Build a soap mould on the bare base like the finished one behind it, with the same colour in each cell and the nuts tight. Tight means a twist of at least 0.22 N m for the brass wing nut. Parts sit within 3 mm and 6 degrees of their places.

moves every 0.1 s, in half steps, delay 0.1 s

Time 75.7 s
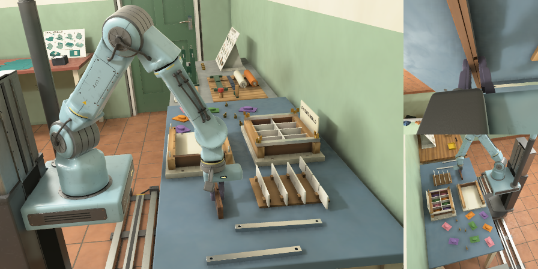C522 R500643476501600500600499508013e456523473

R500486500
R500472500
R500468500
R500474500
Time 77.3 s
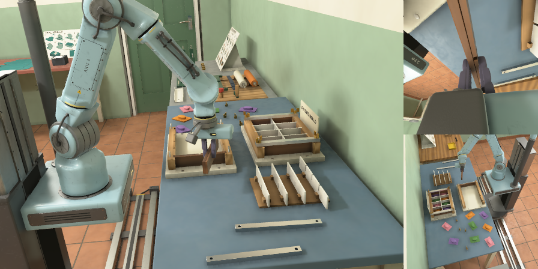C522 R497619500500600500597500475013e441509491

R483498597500538500500
R484500595500538500500
R485502597500538502500
R485500597500538502500
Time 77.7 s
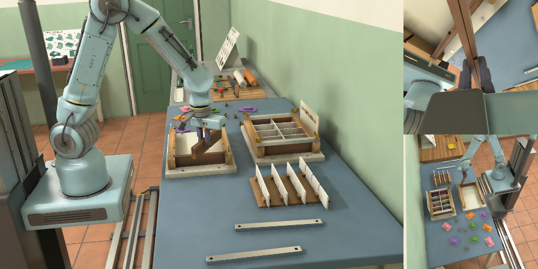C522 R493619522499600500585500448013e441508502

R486500595500538500500
R484500595500538500500
R483500599500538500500
R483498601500538500500
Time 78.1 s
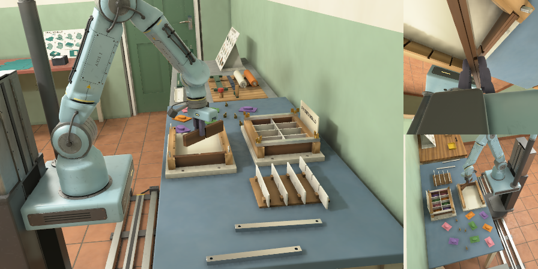C522 R489619547499600500564500423013e442509516

R485498597500538500500
R485498599500538500500
R483500597500538502500
R482500595500538502500
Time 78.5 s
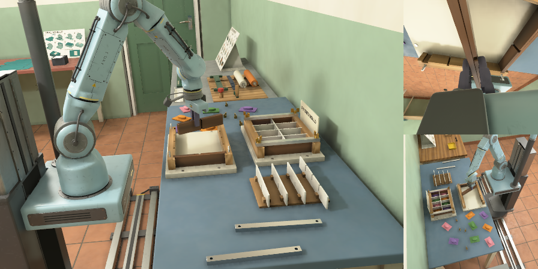C522 R485619568498600500539500408013e443511529

R485500597500538500500
R486502595500536500500
R486502582500532500500
R489502565502526500500
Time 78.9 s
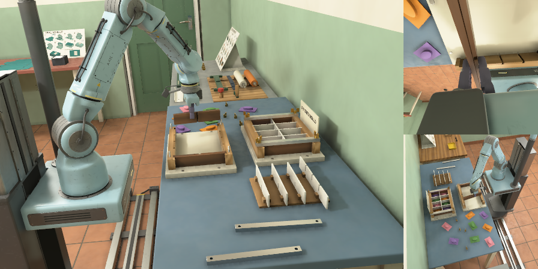C522 R482619586498600500515500401013e444514538

R494516540502516500500
R497532517500506500500
R499532504500502500500
R500522502
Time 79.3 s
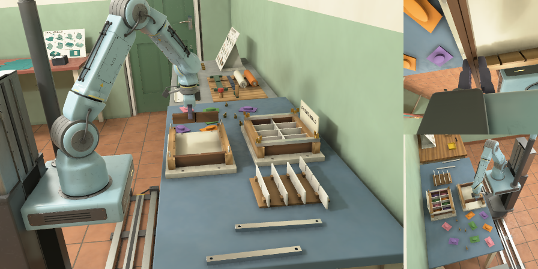C522 R481625594498600500505500400013e445518546

hold
hold
R500500498
hold
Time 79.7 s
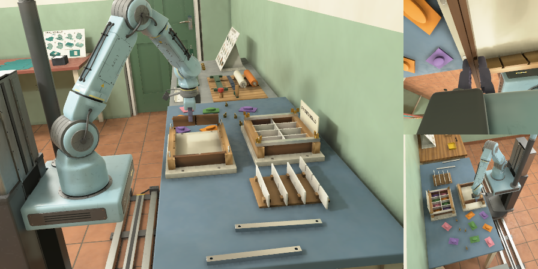C522 R481626594498600500505500400013e446519547

hold
R502502502502500498500
R502508502501498496500
R500512500501498496500
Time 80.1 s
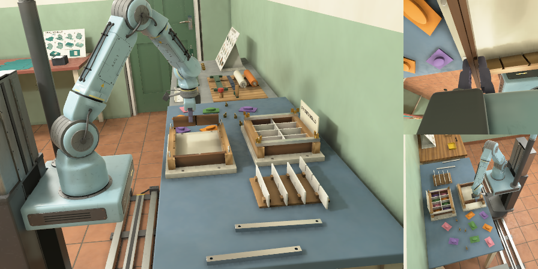C522 R481627594500600501505501400013e446519547

R500514500
R500512500
R500510502
hold
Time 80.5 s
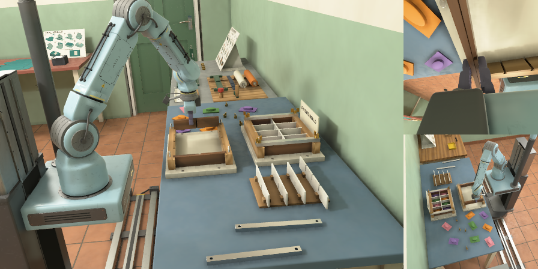C522 R481629594501600501506501400013e446520548

hold
hold
R500508500
R500516498500500498500
R500524500
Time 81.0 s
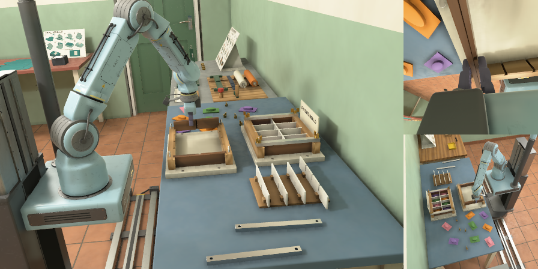C522 R481632594501600501506501400013e447521549

R500528500
R502528500
R500524500
R500516500
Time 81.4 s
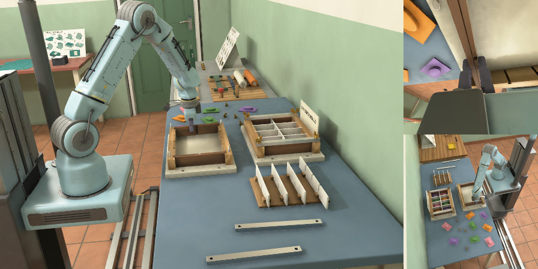C522 R481637594501600501506501400013e449523551

hold
R500504500
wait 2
R500504500502500500515
R500504500502500500511
